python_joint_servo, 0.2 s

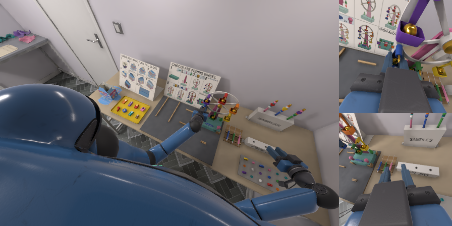R joints 47 -1 120 51 -88 -53, 480 -393 218, 80 28 -53, 33 -94 0, 33. L joints -29 5 96 -36 -41 47, 626 14 157, 93 -7 -37, -2 -99 14, 19. Torso joints 710. Base. Camera 93 31 823, 49 24 -84, 44 -90 0
right.servo_j([0.825, -0.011, 2.102, 0.893, -1.544, -0.924])
right.gripper.move(0.033)
left.servo_j([-0.503, 0.086, 1.677, -0.635, -0.710, 0.827])
left.gripper.move(0.019)
torso.move(0.710)
base.move(0.000, 0.000, 0.000)

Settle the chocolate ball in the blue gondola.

left.gripper.move(0.017)
